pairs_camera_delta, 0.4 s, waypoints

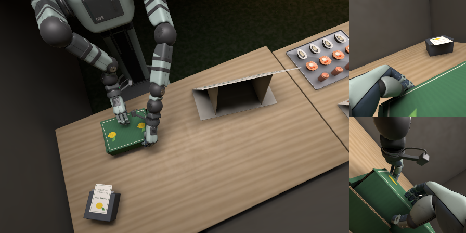R -232 8 916, 17 67 73, 24 69 -68, 48, tips 13 9 105, 18 69 105, 3 70 105, -10 66 102. L -147 129 909, -46 53 71, -33 -85 42, 0, tips 10 -55 97, 17 -36 103, 3 -37 102, -11 -39 102. Base. Camera 1732, -6 -36 -93

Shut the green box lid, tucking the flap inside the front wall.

R: position x=-4 y=-10 z=+2 rotation rx=+6.4 ry=-2.0 rz=+0.4 grip=-7 thumb thumb_x=+0 thumb_y=+5 thumb_z=+0 index index_x=+0 index_y=-3 index_z=+0 middle middle_x=+0 middle_y=-2 middle_z=+0 ring ring_x=+0 ring_y=-1 ring_z=+0 | L: position x=+0 y=+0 z=+0 thumb thumb_x=+6 thumb_y=-13 thumb_z=-9 index index_x=-2 index_y=+16 index_z=-10 middle middle_x=+1 middle_y=+3 middle_z=-3 ring ring_x=+0 ring_y=+0 ring_z=+0 | base forward=+0 left=+0 turn_left=+0.0
